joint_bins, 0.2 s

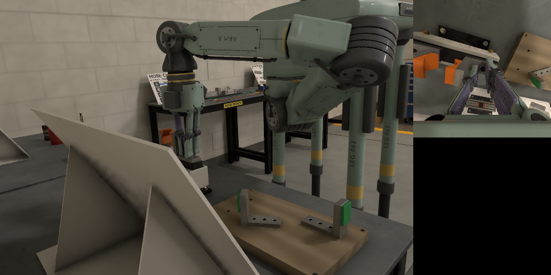R joints -64 113 65 123 57 97 96, 567 -36 128, 0 1 -100, -30 95 0, 14. Torso joints 593. Base. Camera 934 523 315, -59 -77 -24, -78 62 -7

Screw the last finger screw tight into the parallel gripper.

128 127 128 127 127 128 50 30 128 128 128 128
